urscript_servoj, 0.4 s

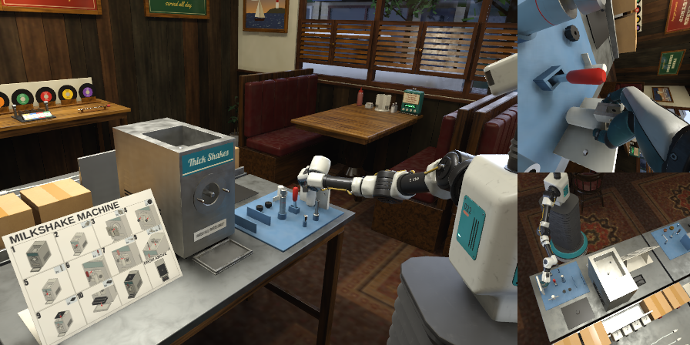R joints 18 58 45 9 -47 12, 305 -860 91, -41 -49 -77, 77 -64 1, 32, tips 15 22 124, 24 70 125, 7 69 125, -10 41 60, -21 41 54. Torso joints 336. Base. Camera 490 689 759, 3 -93 -36, -100 -4 3
servoj([0.3121, 1.0175, 0.7901, 0.1554, -0.8285, 0.2027])
rq_move(169)
set_thumb([0.015, 0.022, 0.124])
set_index([0.024, 0.070, 0.125])
set_middle([0.007, 0.069, 0.125])
set_ring([-0.010, 0.041, 0.060])
set_little([-0.021, 0.041, 0.054])
set_torso([0.336])
set_base([0.000, 0.000, 0.0000])

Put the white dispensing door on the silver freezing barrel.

servoj([0.2465, 1.0935, 0.9457, 0.2444, -0.9811, 0.2023])
rq_move(209)
set_thumb([0.019, 0.057, 0.112])
set_index([0.022, 0.051, 0.120])
set_middle([0.006, 0.052, 0.119])
set_ring([-0.010, 0.042, 0.057])
set_little([-0.021, 0.042, 0.051])
